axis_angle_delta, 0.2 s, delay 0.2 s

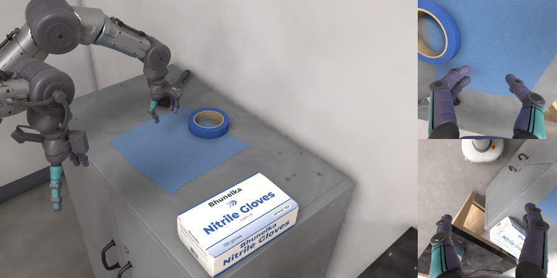R 275 28 218, 0 0 -100, 0 100 0, 83, tips 0 -50 96, 8 49 97, -8 49 97. L 345 410 90, 9 8 -99, -62 -78 -12, 42, tips 0 28 96, 8 -25 97, -8 -25 97. Camera 533 -398 662, -8 78 -62, 99 10 1

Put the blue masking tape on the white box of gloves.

right position: 0.0 0.0 0.0
left position: 4.8 3.8 -1.8; rotation: 0.17 -0.11 -0.98 13.4; gripper: 4.3; thumb: 0.0 -0.1 0.0; index: 0.0 -0.1 0.0; middle: 0.0 -0.1 0.0
